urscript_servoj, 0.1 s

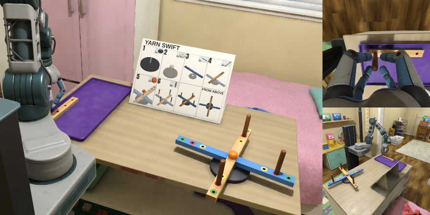R joints -49 22 5 136 0 39 73, 408 244 95, 0 0 -100, 70 -72 0, 36, tips 0 -27 157, 28 0 157, 0 27 157, -27 0 157. Torso joints 584. Base. Camera -529 -485 773, 82 24 -51, 32 -95 7
servoj([-0.8508, 0.3858, 0.0942, 2.3732, -0.0004, 0.6775, 1.2659])
rq_move(198)
set_thumb([0.000, -0.027, 0.157])
set_index([0.028, 0.000, 0.157])
set_middle([0.000, 0.027, 0.157])
set_ring([-0.027, 0.000, 0.157])
set_torso([0.584])
set_base([0.000, 0.000, 0.0000])

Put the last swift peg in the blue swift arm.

servoj([-0.8579, 0.3850, 0.0934, 2.3746, -0.0004, 0.6765, 1.2738])
set_thumb([0.000, -0.028, 0.157])
set_middle([0.000, 0.028, 0.157])
set_base([0.000, 0.000, -0.0003])
